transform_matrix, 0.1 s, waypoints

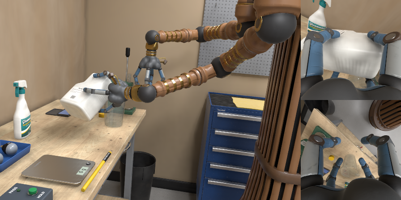R 583 -331 1113, 0 0 -100, 0 100 0, 90, tips 0 -55 179, 55 0 179, 0 55 179, -55 0 178. L 788 -9 1121, 93 -33 -15, 9 -19 98, 141, tips 0 79 180, 68 12 179, -19 -82 181, -85 -15 181. Camera 344 1256 1432, 13 -96 -24, -98 -16 8
right matrix: -1.000 0.004 0.003 0.583 0.004 1.000 -0.003 -0.331 -0.003 -0.003 -1.000 1.113; gripper: 0.090; thumb: 0.000 -0.055 0.179; index: 0.055 0.000 0.179; middle: 0.000 0.055 0.179; ring: -0.055 0.000 0.178
left matrix: 0.350 0.092 0.932 0.788 0.925 -0.193 -0.328 -0.009 0.150 0.977 -0.153 1.121; gripper: 0.141; thumb: 0.000 0.079 0.180; index: 0.068 0.012 0.179; middle: -0.019 -0.082 0.181; ring: -0.085 -0.015 0.181

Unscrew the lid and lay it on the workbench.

right matrix: -1.000 0.026 0.003 0.577 0.026 1.000 0.000 -0.331 -0.003 0.000 -1.000 1.112; middle: 0.001 0.054 0.179; ring: -0.054 0.000 0.179
left matrix: 0.346 0.064 0.936 0.787 0.919 -0.225 -0.324 -0.009 0.190 0.972 -0.137 1.123; gripper: 0.126; thumb: 0.001 0.057 0.178; index: 0.034 -0.004 0.172; middle: -0.004 -0.042 0.178; ring: -0.043 0.010 0.178
